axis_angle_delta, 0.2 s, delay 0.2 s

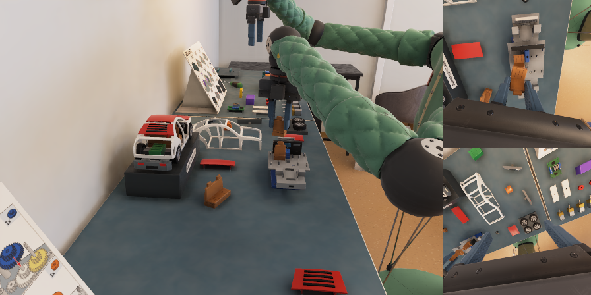R 738 -35 1188, 0 0 -100, 0 -100 0, 110. L 573 351 1016, 0 0 -100, -100 9 0, 29. Camera 418 1312 1336, 29 -88 -38, -95 -32 1

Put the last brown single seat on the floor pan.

right position: 0.0 0.0 0.0; rotation: 0.82 -0.57 0.06 0.1
left position: -4.1 -2.1 0.0; rotation: 0.00 0.00 1.00 13.7; gripper: 2.0
